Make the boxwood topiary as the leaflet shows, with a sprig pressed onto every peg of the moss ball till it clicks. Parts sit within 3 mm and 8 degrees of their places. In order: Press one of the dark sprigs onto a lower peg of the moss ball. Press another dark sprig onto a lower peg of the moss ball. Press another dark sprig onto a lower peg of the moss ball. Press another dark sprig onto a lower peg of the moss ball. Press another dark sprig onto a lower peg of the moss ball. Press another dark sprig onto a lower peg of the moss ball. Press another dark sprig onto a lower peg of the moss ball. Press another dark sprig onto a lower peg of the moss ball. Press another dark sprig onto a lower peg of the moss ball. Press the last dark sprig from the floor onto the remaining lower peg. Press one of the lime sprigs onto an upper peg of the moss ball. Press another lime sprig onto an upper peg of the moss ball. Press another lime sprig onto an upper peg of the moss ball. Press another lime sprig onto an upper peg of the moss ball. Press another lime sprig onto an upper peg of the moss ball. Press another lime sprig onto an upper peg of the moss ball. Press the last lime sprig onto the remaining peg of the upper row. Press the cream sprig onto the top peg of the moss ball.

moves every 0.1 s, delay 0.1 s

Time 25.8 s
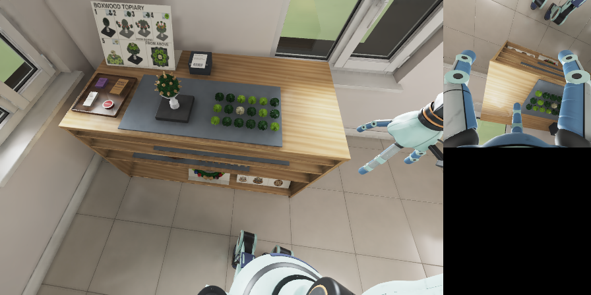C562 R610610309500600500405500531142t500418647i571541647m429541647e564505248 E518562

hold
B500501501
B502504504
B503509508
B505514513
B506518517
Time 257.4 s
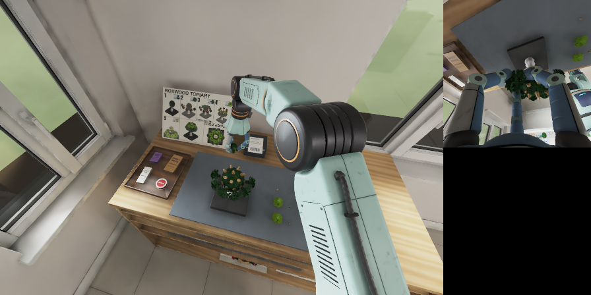C548 R510637376491599488543493410026t500481646i516510645m478512646e535548303 E515548

R497531499501499499500
R498525497
R499519497501499500500
R500513498
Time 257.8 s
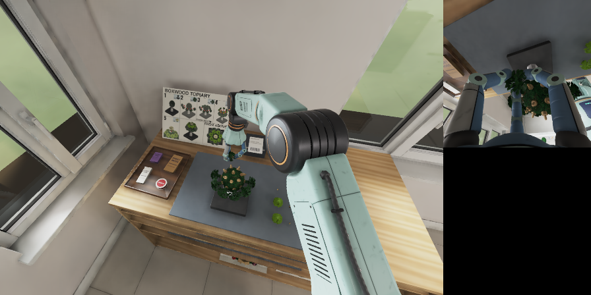C548 R509649375492599489544494411026t500481646i516510645m478512646e533552305 E515548

R501507499501499500500
hold
R500500499
hold
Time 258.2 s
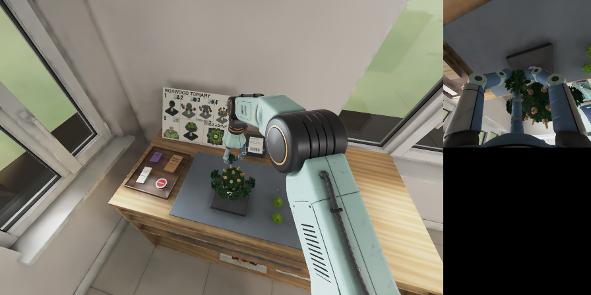C548 R509651375492599490545494411026t500481646i516510645m478512646e533552305 E515548

hold
R500501499499501500500
R500502497
R500503496500501500500
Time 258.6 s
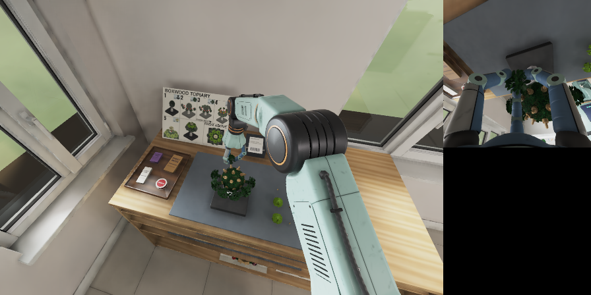C548 R509651374492599489544494411026t500481646i516510645m478512646e533552305 E515548

R499502495
R499501495
R500501496
Rt499510496i498497499m512489494
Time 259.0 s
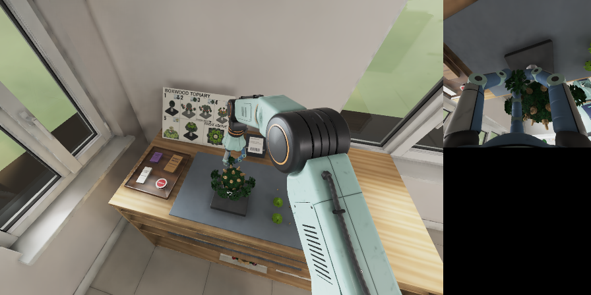C548 R509652372492599489544494410026t500481646i516510645m478512646e533551304 E515548

hold
hold
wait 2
R500501499
R500503498
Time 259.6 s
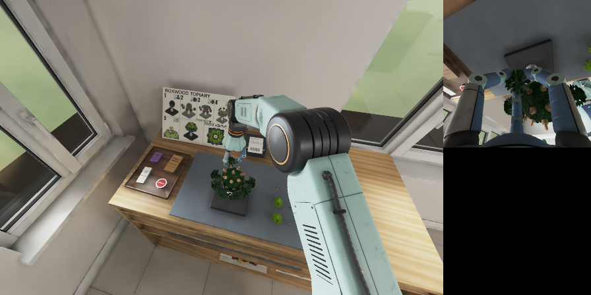C548 R509652372492599489544494410026t500481646i517510645m478512646e533550304 E515548

hold
hold
hold
R500499500
R500498500
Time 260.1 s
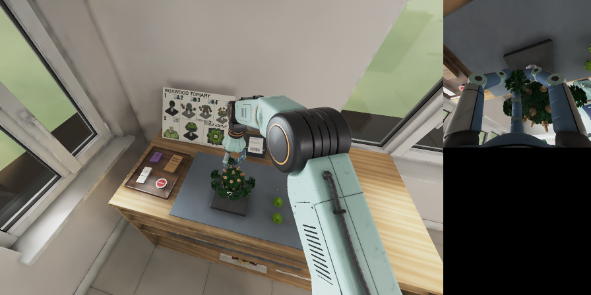C548 R509653372492599489544494410026t500481646i517510645m478512646e533550304 E515548

hold
hold
R500500499
R500500498
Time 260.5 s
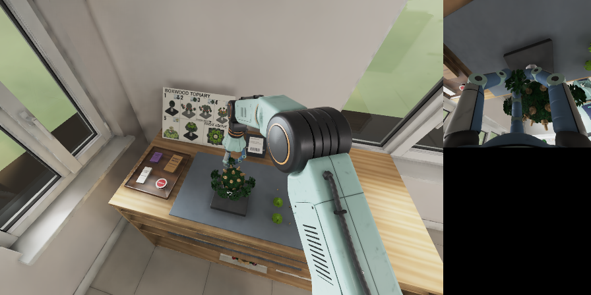C548 R509652371492599489544494410026t500481646i517510645m478512646e533550304 E515548

hold
R500499498
R500500498
R500500498
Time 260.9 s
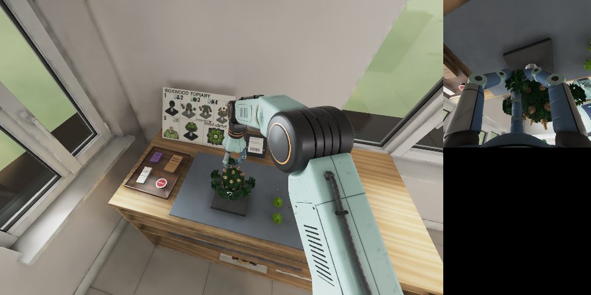C548 R509652371492599489544494410026t500481646i517510645m478512646e533549303 E515548

R500500498499499500500
R500500498
R500500498500500500500
R500500498t499511496i497499499
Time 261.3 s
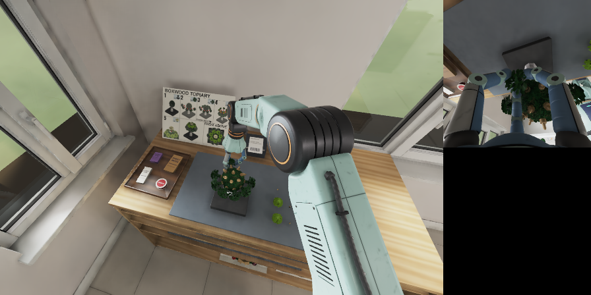C548 R509652370492599489544493411026t500481646i517509645m478512646e533549303 E515548

hold
R500500499
R500500499
R500500498
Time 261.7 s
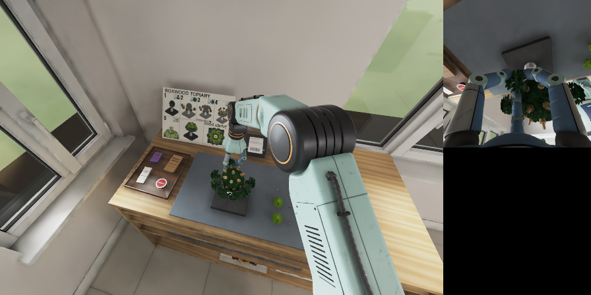C548 R509652369492599489544494411026t500481647i517510645m478512646e533548303 E515548

R500500498
R500500498
hold
R501500498
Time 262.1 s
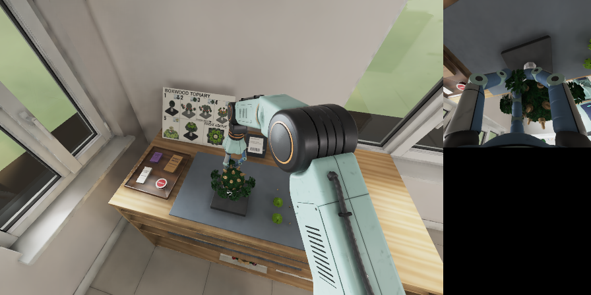C548 R509652369492599489544494411026t500481647i517510645m478512646e533548302 E515548

hold
R500500497
hold
R500500496
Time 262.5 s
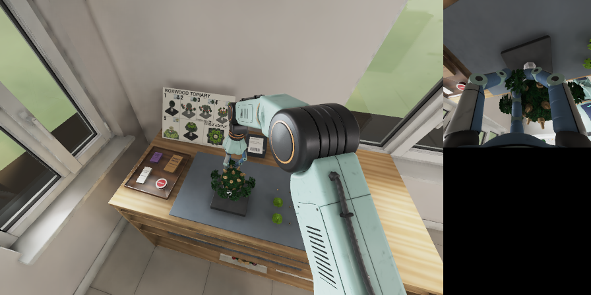C548 R510652368492599489544494411026t500480647i517510645m478511646e534547302 E515548

hold
R500500500500500500500
hold
hold
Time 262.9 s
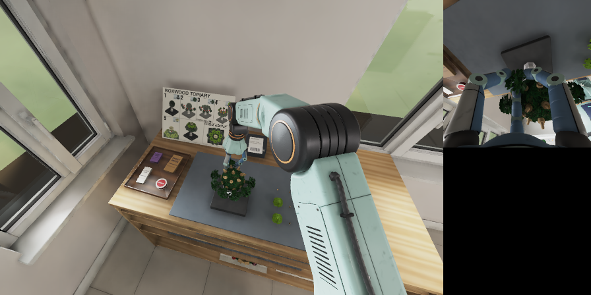C548 R510652368492599490544494410026t500480647i517510645m478511646e534547302 E515548

R500500499
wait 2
Rt499509496i498499499m509491495
Rt500504499i499500500m504497499
Rt500499500i501500500m499500500
Rt500497500i503502500m497501500
Rt500495500i504503500m496502500
Rt500490500i507504501m493505500
Rt500491499m492507500
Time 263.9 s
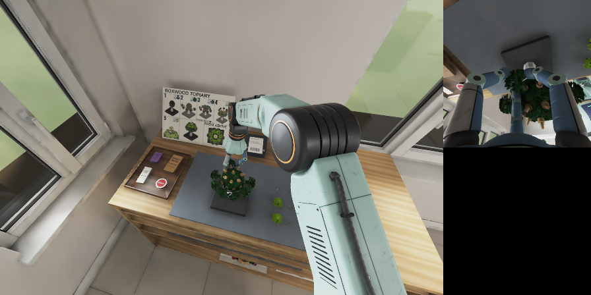C548 R510652368492599490544494410033t500475647i520512645m476512646e534547302 E515548

Rt500496499i505502501m492507500
Rm493507500
R500497500m494507501
R501493500i501501500
